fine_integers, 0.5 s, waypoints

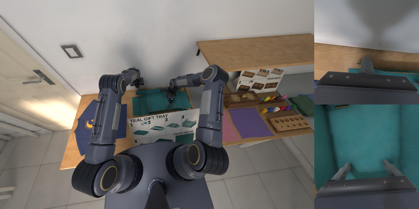R 557 -169 17, 0 21 -98, 100 2 0, 100. L 703 68 79, 31 0 -95, 2 -100 0, 0. Base. Head -8 58. Camera 42 -10 809, 52 -7 -85, -14 -99 0
55665,-16912,1656,-20941,-21275,-2194,10017,70261,6835,7879,-31030,-268,-4895,0,0,0,0,-1380,10109

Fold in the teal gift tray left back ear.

55650,-16856,1127,-20936,-21256,-2240,10011,66750,7842,5210,-31123,-294,-4256,0,5,-1,0,-1397,10111
